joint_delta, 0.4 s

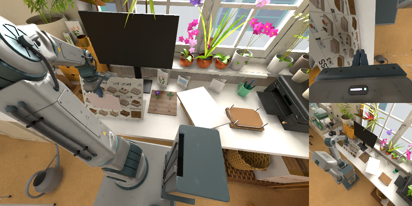R joints 2 17 -56 120 18 52 -71, 308 -311 267, 0 0 -100, -4 100 0, 2. Torso joints 506. Base. Head -80 53. Camera -64 77 775, 10 -60 -80, -99 -17 0

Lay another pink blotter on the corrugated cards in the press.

R500501500499500500500498 B381500499
